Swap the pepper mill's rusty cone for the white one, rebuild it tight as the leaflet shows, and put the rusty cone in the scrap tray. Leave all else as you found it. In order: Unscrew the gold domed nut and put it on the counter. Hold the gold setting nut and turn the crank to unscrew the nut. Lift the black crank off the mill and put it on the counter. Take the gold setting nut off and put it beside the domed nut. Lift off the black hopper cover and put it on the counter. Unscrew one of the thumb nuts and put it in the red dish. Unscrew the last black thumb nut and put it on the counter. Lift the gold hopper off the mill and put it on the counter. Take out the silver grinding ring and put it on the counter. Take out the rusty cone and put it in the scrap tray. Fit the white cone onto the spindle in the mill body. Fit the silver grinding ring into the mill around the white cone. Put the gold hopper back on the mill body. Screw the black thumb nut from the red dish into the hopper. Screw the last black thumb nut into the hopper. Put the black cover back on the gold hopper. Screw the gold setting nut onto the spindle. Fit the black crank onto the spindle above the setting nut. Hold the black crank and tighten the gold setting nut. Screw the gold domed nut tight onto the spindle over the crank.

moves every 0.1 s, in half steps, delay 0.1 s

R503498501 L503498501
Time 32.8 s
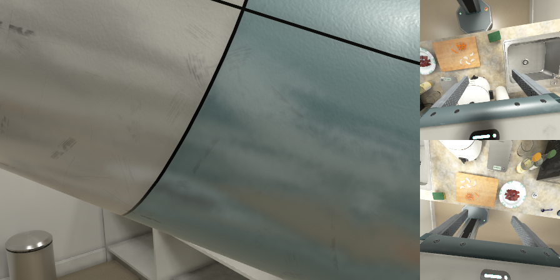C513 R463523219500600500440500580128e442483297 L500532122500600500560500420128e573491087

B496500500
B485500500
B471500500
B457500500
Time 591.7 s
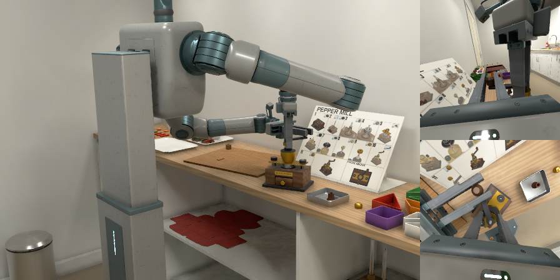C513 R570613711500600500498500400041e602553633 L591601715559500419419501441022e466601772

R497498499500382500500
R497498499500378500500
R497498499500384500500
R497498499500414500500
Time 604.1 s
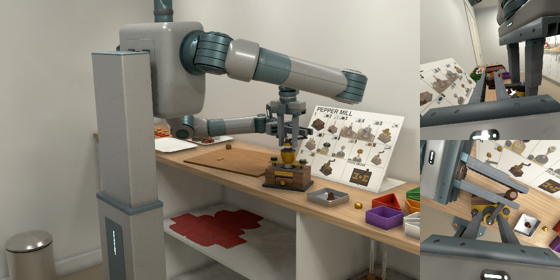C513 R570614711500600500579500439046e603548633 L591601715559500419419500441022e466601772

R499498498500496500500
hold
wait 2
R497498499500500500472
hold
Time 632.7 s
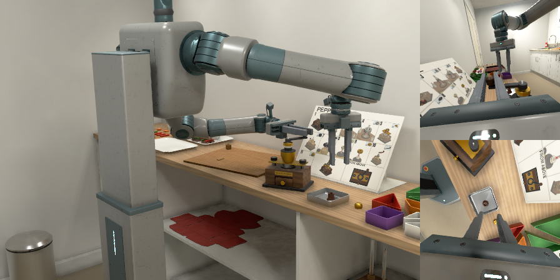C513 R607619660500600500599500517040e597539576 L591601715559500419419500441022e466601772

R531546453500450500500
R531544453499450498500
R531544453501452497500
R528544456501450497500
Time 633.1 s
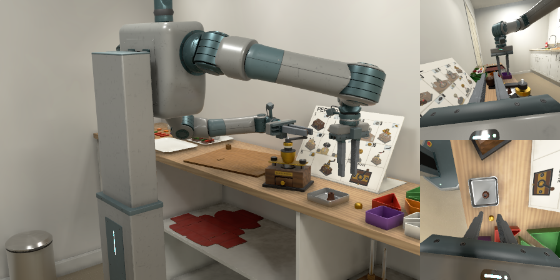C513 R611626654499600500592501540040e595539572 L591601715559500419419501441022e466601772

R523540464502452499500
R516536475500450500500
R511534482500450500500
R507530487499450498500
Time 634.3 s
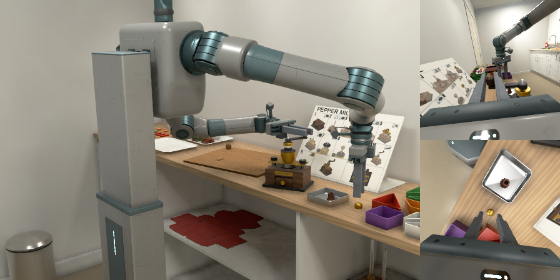C513 R618641644499600500549500587040e593541569 L591601715559500419419501441022e466601772

R498506501500490500503
R498516501500480500500
R498524501500472500500
R500526500501470497500
R501528502501468497503e506508515
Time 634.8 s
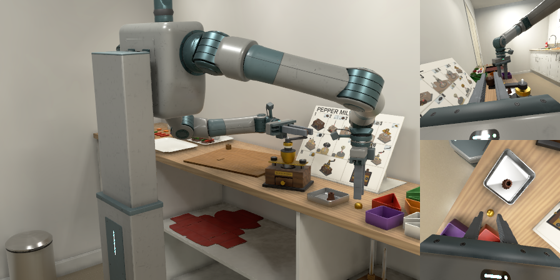C513 R618643644499600500541500591040e593542570 L591601715559500419419501441022e466601772

R501528502502468499493
R499526503500468500500
R498522501500468500500
R498520501500468500500
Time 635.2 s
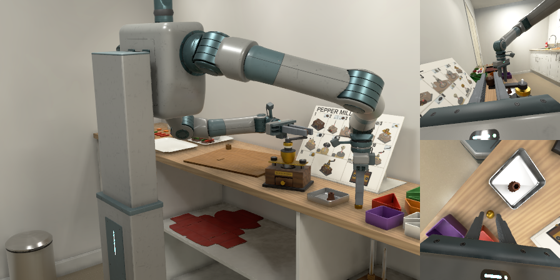C513 R619647644500600500525500597036e594543571 L591601715559500419419501441022e466601772

R497518499500470500500
R497512499500478500500
hold
hold
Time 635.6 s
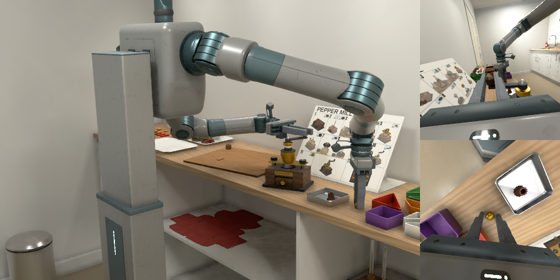C513 R619651644499600500509500600036e594545572 L591601715559500419419501441022e466601772

hold
hold
R498498501
R498500504499500498474
hold
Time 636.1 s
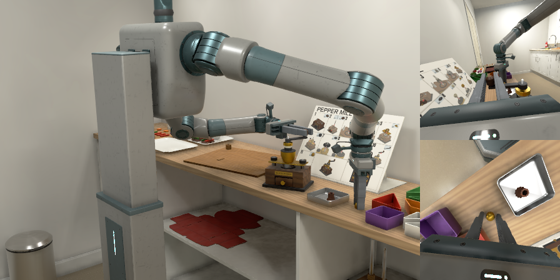C513 R619651644499600500507500600036e594545572 L591601715559500419419501441022e466601772

hold
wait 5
R497494499
R497488499
R497482499
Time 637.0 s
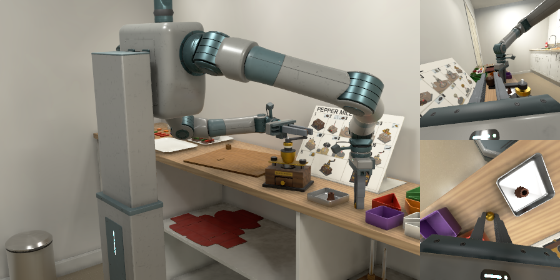C513 R619651644500600500507500600024e594545573 L591601715559500419419501441022e466601772

R498476501
R497476502
R497476502
hold
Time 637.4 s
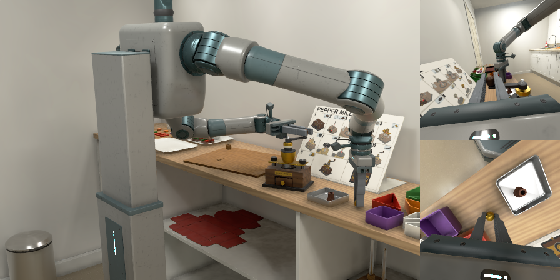C513 R619649644500600500507500600024e594544572 L591601715559500419419501441022e466601772

hold
R497494499
hold
hold
hold
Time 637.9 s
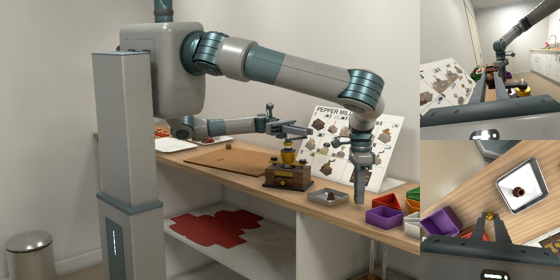C513 R619647644500600500507500600024e594543572 L591601715559500419419501441022e466601772

R491476508500486500500
R487456517500472500500
R480438525500460500500
R476432527500456500500
R475428525501454502500
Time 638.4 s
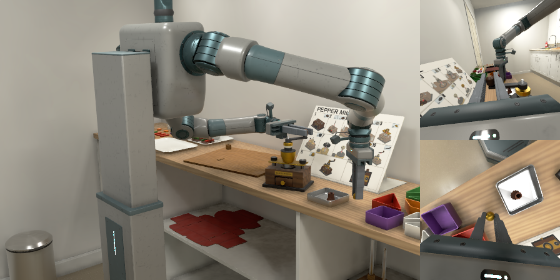C513 R618642646500600500496500600024e594541571 L591601715559500419419501441022e466601772

R475428525501454502500
R468430537500454500500
R459432553500454500500
R450434565500454500500e524484546
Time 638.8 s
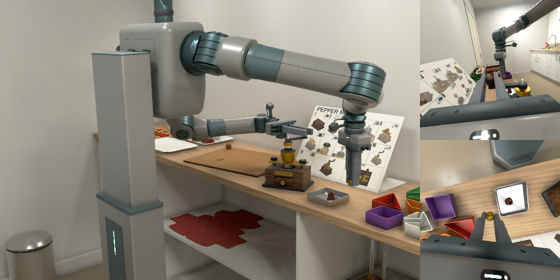C513 R614631650500600500471500596024e595538571 L591601715559500419419501441022e466601772

R445432573500454500500
R441432575500454500500
R440432577500454500500
R441432575500454500500
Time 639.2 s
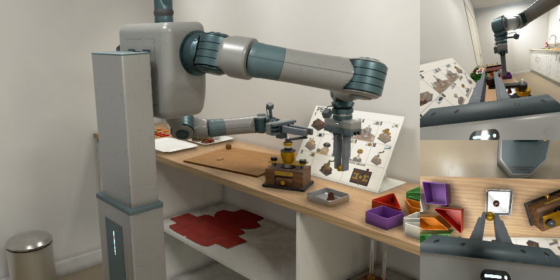C513 R607621661500600500448500585024e599536578 L591601715559500419419501441022e466601772

R443432574500456500500
R441432575500454500500
R441436575498454501500
R440446573498454501500
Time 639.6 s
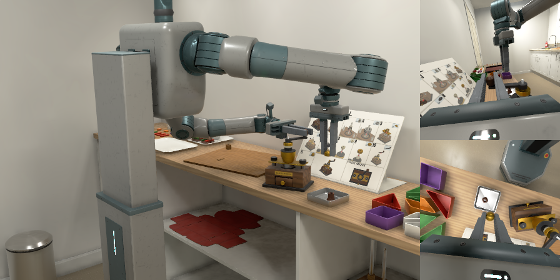C513 R598611673500600501429500570024e603534589 L591601715559500419419501441022e466601772

R442458572500454500500
R441468570500454500500e516488585
R441472570500454500500
R441474570500454500500
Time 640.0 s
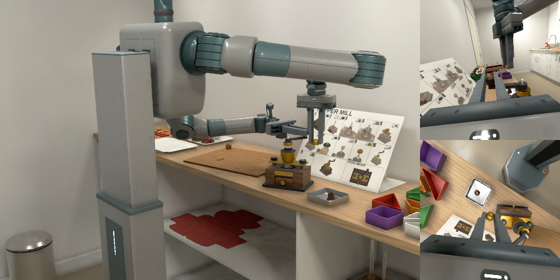C513 R590604685500600500413500550024e606532602 L591601715559500419419501441022e466601772

R440474573501454502500
R440474573501454502500
R444476571500456500500
R449484561500456500500
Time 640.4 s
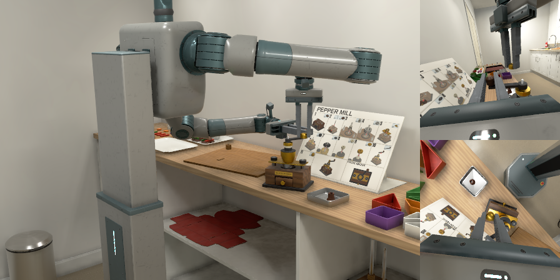C513 R581600696500600500404500527024e608530616 L591601715559500419419501441022e466601772

R459494549502454499500
R466504542502454499500
R471510537502454499500
R472512536500454500500
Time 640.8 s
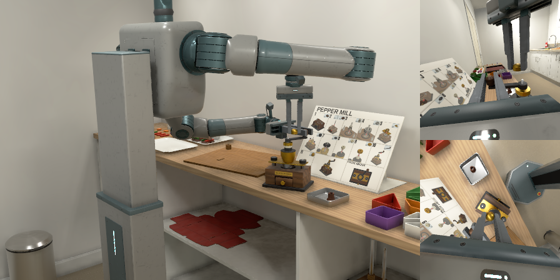C513 R574599705500600500400500502024e607530627 L591601715559500419419501441022e466601772

R473510534500456500500
R480506525500468500500
R487502514
hold
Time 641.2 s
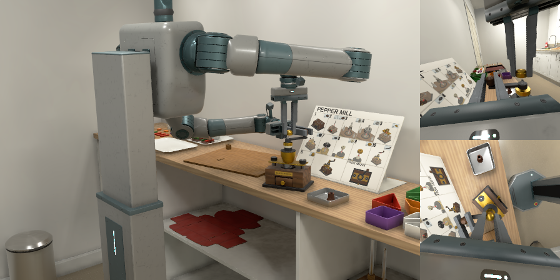C513 R571601710500600500402500479024e607531634 L591601715559500419419501441022e466601772

hold
hold
R497500499
R498502501
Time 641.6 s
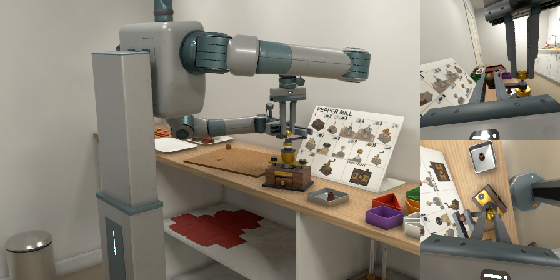C513 R570601711500600500403500476024e606531635 L591601715559500419419501441022e466601772

R498504501
R497504499
R497504499
R496504498
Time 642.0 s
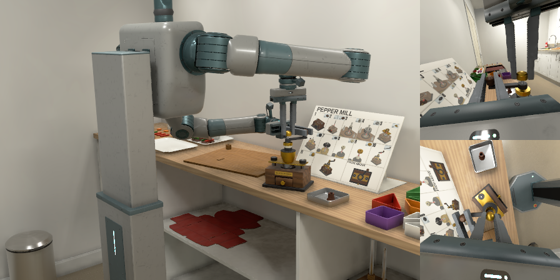C513 R570602711500600500403500476024e606532635 L591601715559500419419501441022e466601772

hold
R499504498
R499504498
hold
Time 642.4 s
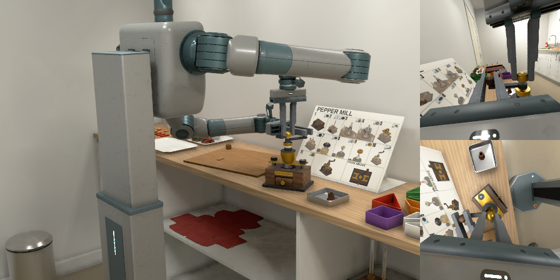C513 R570602711500600500403500476024e606532634 L591601715559500419419501441022e466601772

R499502498
hold
L497498499
hold
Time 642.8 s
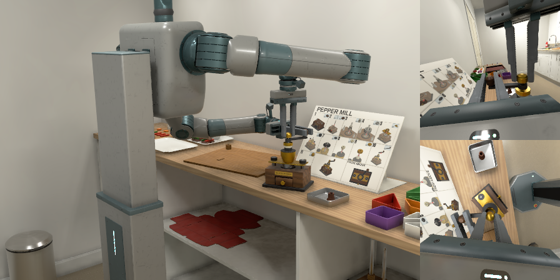C513 R570603711500600500403500476024e606533634 L591601715559500419419501441022e466601772

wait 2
R497500499
hold
R497502499500500500515
R497500499500500500508
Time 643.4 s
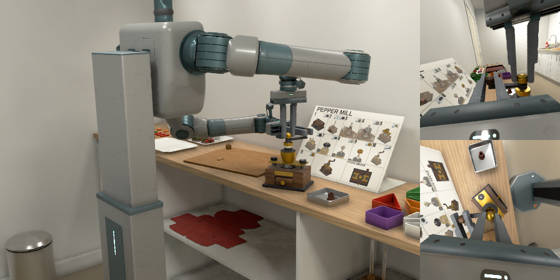C513 R570603711500600500403500476024e606533634 L591601715559500419419501441022e466601772

R497500499
hold
hold
hold
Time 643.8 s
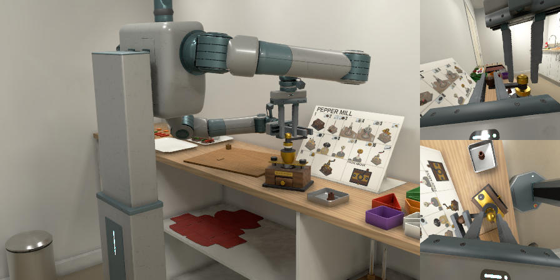C513 R570604711500600500403500476039e606533634 L591601715559500419419501441022e466601772

hold
R497500499
R498502497500500500478
hold
hold
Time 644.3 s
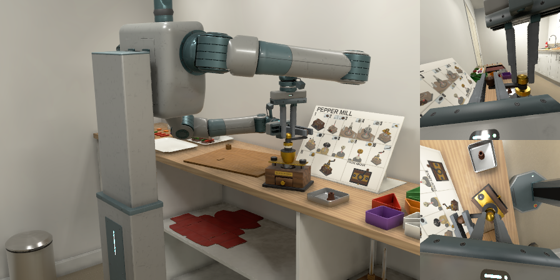C513 R570604711500600500403500476024e606533634 L591601715559500419419501441022e466601772

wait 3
R497504499
R499506498499506498500
R497506499499544498500
R499506498500588500500
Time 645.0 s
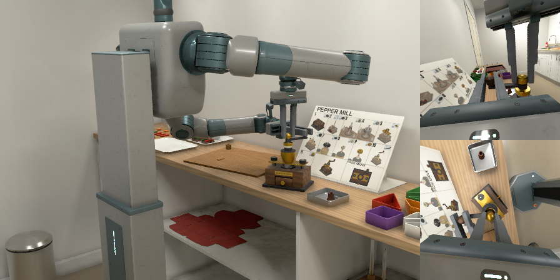C513 R570604711500600500403500476024e606533634 L591601715559500419419501441022e466601772

R499506498500624500500e498516501
R499506498500642500500e498518501 Le506496506
R499506498500648500500e497520502
R497506499500650500500e496522500
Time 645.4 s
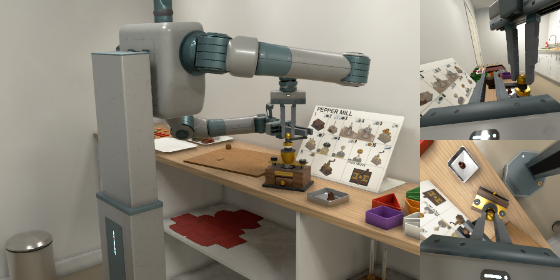C513 R570604711500600500405500530024e606535634 L591601715559500419419501441022e466601772

R497506499500650500500
R497506499500650500500
R497504499501650502500
R497504499501652502500
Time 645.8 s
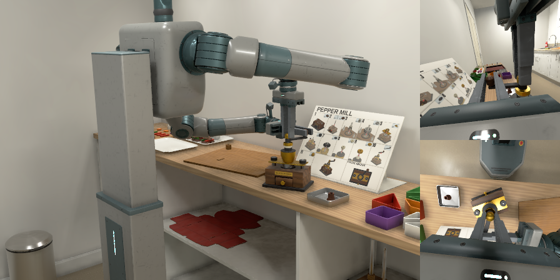C513 R570604711501600500455500589024e605538634 L591601715559500419419501441022e466600772

R497504499501652502500
R497504499501652502500
R497504499500650500500
R497504499500650500500e495524498
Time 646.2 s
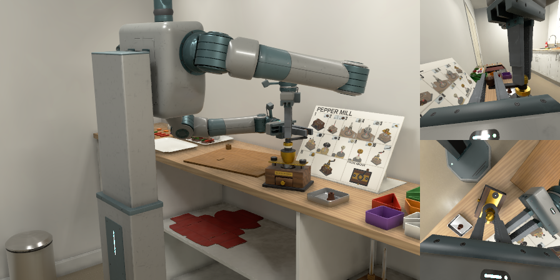C513 R570604711500600500525500597024e605542634 L591601715559500419419501441022e466600772

R497504499500650500500e496524500
R497504499500652500500e496524500
R498504501500652500500
R497504502500652500500
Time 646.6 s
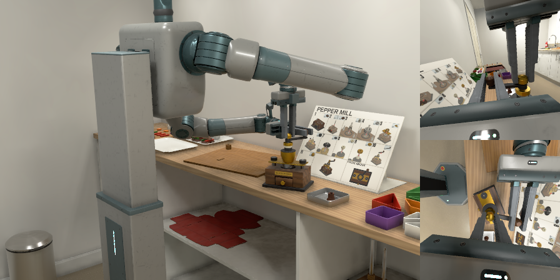C513 R570604711500600500592500540024e604545634 L591601715559500419419501441022e466601773

R497504502500650500500
R497504499502650499500
R498504501502650499500
R498504501502652499500
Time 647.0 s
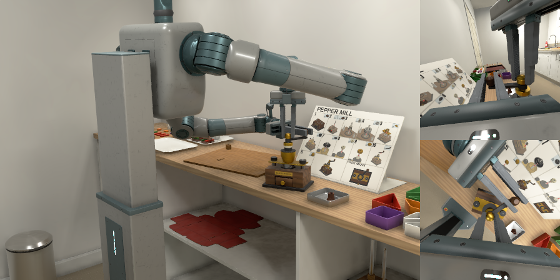C513 R570604711500600500596500471024e603549634 L591601715559500419419501441022e466601773

R498504501501652502500
R498504501501652502500
R498504501503650501500
R498504501502650499500e486532499
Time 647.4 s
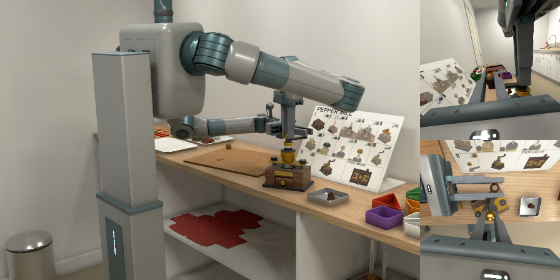C513 R570604711500600499535499406024e601554635 L591601715559500419419501441022e466601773

R498504501502650499500e487532501
R498504501502644499500
R498504501503606501500
R498502501503564501500
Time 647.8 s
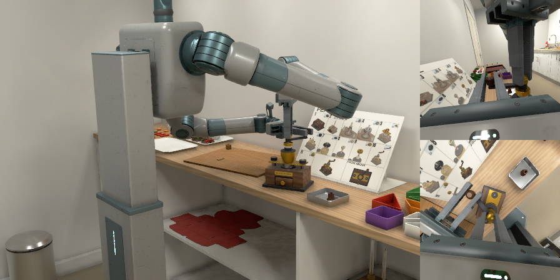C513 R570604711500600499458500409024e599559635 L591601715559500419419501441022e466601773

hold
hold
hold
hold
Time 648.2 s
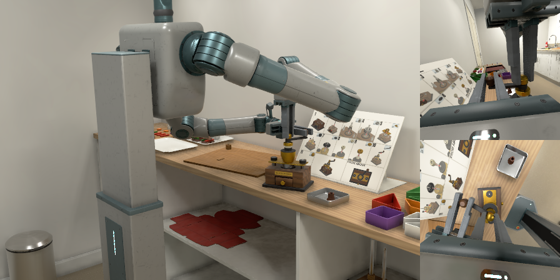C513 R570604711500600500435500424024e598561635 L591601715559500419419501441022e466601773

Re502492499
R498500501500500500515
R500500500500500500509e506486499
R498498501502492499500e508480498
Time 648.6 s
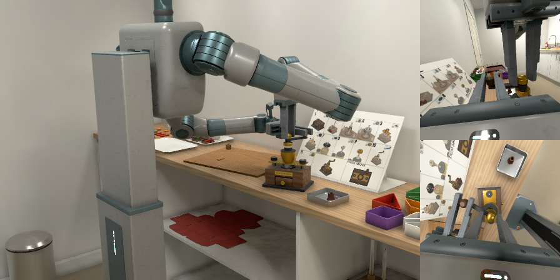C513 R570605711500600500434499425038e599560635 L591601715559500419419501441022e466600773

R497498499502454499500e525438495
R497498499502412499500e529420495
R499498498500376500500e527424494
R499498498500360500500e517446497
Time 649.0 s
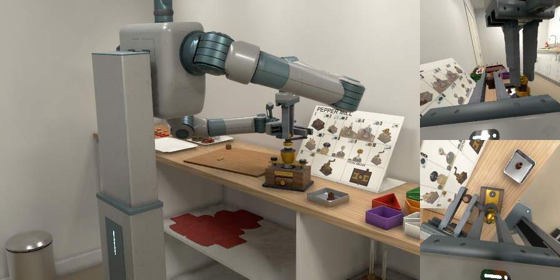C513 R570605711500600500457500410033e601554634 L591601715559500419419501441022e466601773

R499498498500354500500
R497498499500352500500
R496498498500352500500
R496498498500350500500
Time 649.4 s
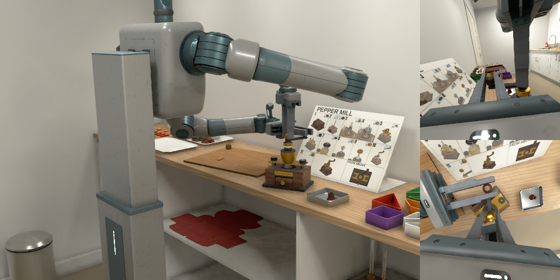C513 R571605711500600500534500406033e604546634 L591601715559500419419501441022e466601773

R496500498500350500500
R497498499500350500500e506474503
R497498499500350500500e505472504
R499498498500352500500
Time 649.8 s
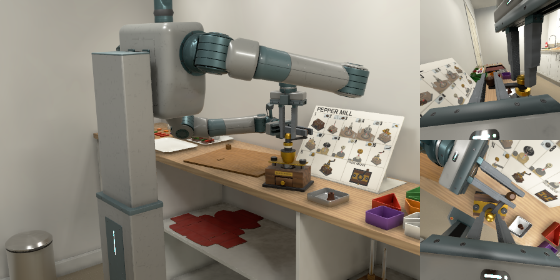C513 R570605711500600500591500460033e605543633 L591601715559500419419501441022e466601773

R497496499500352500500
R497498499500352500500
R497498499502350499500
R497498499502350499500
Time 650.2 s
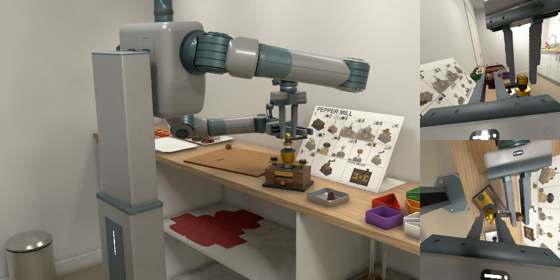C513 R570605711499600500593501538033e605539634 L591601715559500419419501441022e466600773

R497498499502350499500
R497498499499350498500e505476504
R499498498499350498500e503476505
R498498501500350500500e503476505
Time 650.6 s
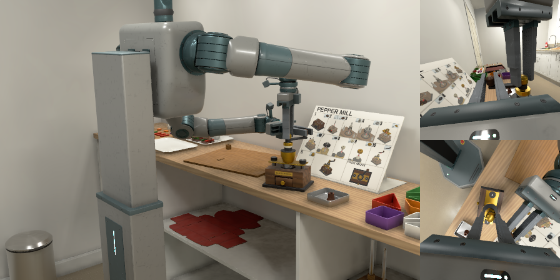C513 R570605711500600500536500593033e606536634 L591601715559500419419501441022e466600773

R497498499500350500500
R498498501500352500500
R497498499502352499500
R497498499500352500500
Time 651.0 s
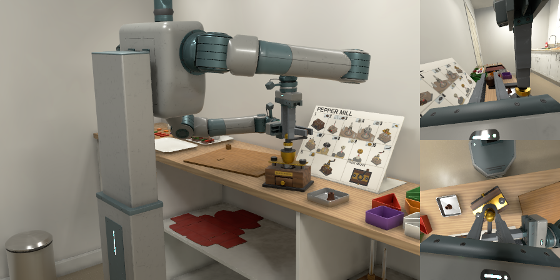C513 R570605711500600500457500590033e606532634 L591601715559500419419501441022e466600772

R497498499500350500500
R499498498500350500500
R499498498500350500500e503482501
R499498498500358500500e503482501
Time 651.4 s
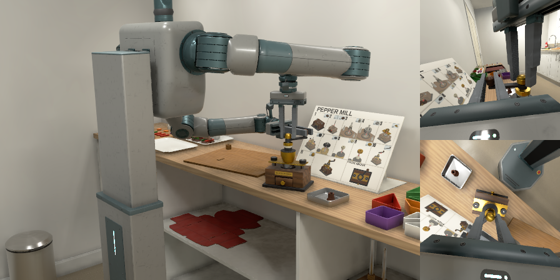C513 R570605711500600500405500531033e606530635 L591601715559500419419501441022e466600772

R497498499500396500500e503486501
R498496501500440500500
R498498501500474500500
R497498499500492500477
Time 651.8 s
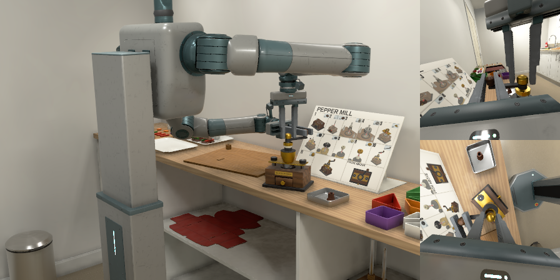C513 R571605711500600500402500478033e607528635 L591601715559500419419501441022e466601773

hold
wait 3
R497500499
R497502499500506500500
R497502499500544500500
